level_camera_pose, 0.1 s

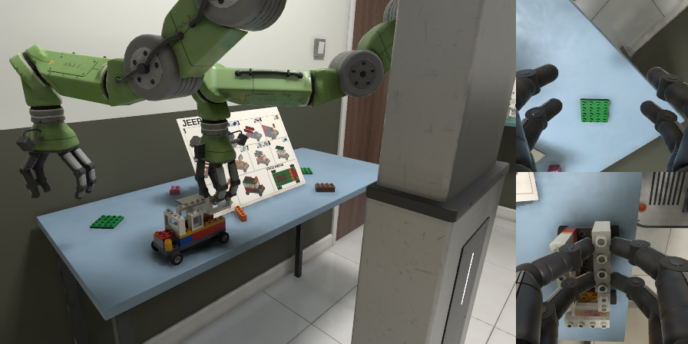R -94 294 723, 0 100 4, 71 3 -71, 9, tips 19 -12 146, 18 13 146, -18 13 145, -18 -12 146. L -430 262 676, 0 100 0, -100 0 5, 80, tips 18 48 147, 18 -47 147, -18 -48 147, -18 48 147. Base. Camera 413, 0 31 95, 100 0 0
R476574431500600504571503429009t500500500i500500500m500500500r500500500 L393566419500600500400500505080t500500500i500500500m500500500r500500500 B500500500

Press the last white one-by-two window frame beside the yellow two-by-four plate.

R475575429500600504571503430000t500516492i500475487m500475487r500523489 Lr500499500
